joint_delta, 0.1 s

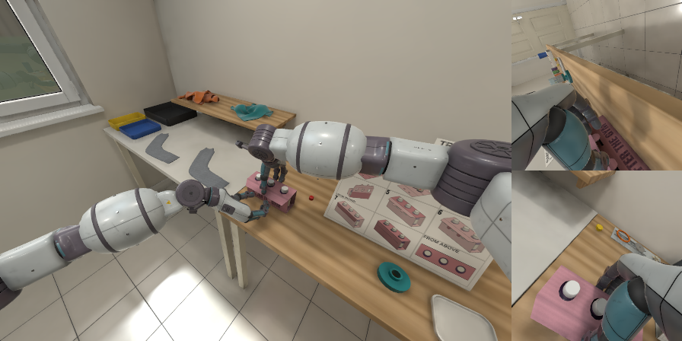R joints 115 20 -96 91 57 -89 103, 792 37 77, -13 7 -99, 86 -49 -15, 72, tips 21 12 153, 30 104 155, 6 104 154. L joints 67 53 -53 112 -81 35 48, 711 83 61, 81 -48 -34, 57 79 24, 42, tips 21 -27 153, 30 -89 155, 5 -89 154. Torso joints 399. Base. Head 9 38. Camera 233 13 583, 78 12 -61, 15 -99 0

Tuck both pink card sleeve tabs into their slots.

R497501501499499505500485t501509500i500495500m500497500 L506495500495499504503501t500500500i500500500m501500500 E499500
